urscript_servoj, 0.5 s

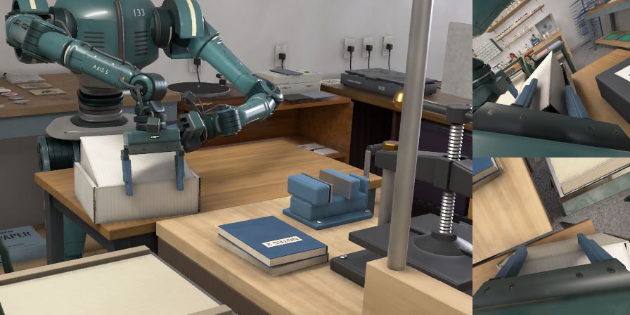R joints 93 5 -114 45 101 -65 -138, 651 -82 73, 22 0 -98, -5 -100 -1, 100. L joints 45 34 -61 93 -53 38 -120, 471 -30 120, 8 -98 -16, -72 5 -69, 54. Torso joints 418. Base. Camera 2058 -592 561, -86 43 -27, 44 90 4
servoj([1.6198, 0.0955, -1.9935, 0.7896, 1.7605, -1.1428, -2.4056]) # right
rq_move(24) # right
servoj([0.7821, 0.6010, -1.0626, 1.6268, -0.9203, 0.6626, -2.0903]) # left
rq_move(131) # left
set_torso([0.418])
set_base([0.000, 0.000, 0.0000])

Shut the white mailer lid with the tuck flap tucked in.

servoj([1.6204, 0.0955, -1.9940, 0.7908, 1.7601, -1.1434, -2.4066]) # right
servoj([0.8339, 0.6243, -1.1363, 1.6338, -0.8698, 0.6476, -1.9607]) # left
rq_move(109) # left
